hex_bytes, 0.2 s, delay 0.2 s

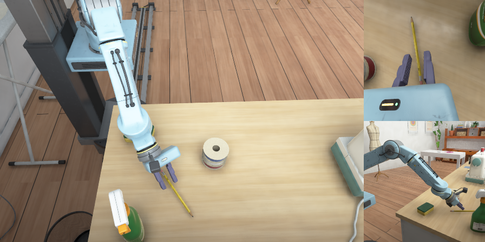R -54 655 277, 40 68 -62, -83 -3 -56, 27. Camera 1501, 0 79 61, 100 1 0

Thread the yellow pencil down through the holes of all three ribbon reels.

7D17888928148008159EF
